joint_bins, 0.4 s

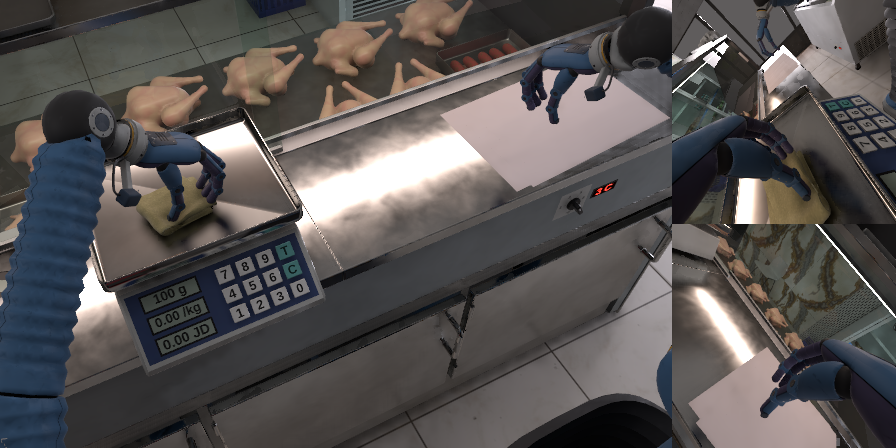R joints 98 64 -69 123 72 -77 44, 669 -275 135, 8 2 -100, 96 26 9, 30, tips 15 19 145, 23 64 142, 6 64 142, -11 65 137. L joints 91 59 -58 95 113 -87 -39, 727 367 156, 0 0 -100, -21 98 0, 49, tips 15 -10 144, 23 -74 142, 6 -74 142, -11 -74 138. Torso joints 231. Camera 46 425 898, 57 -26 -78, -44 -90 -2

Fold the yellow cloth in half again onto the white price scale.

128 128 128 128 128 128 128 66 128 128 128 128 128 128 128 128 128 128 128 128 127 128 128 128 128 128 128 111 128 129 128 128 128 128 128 128 128 128 128 128 128
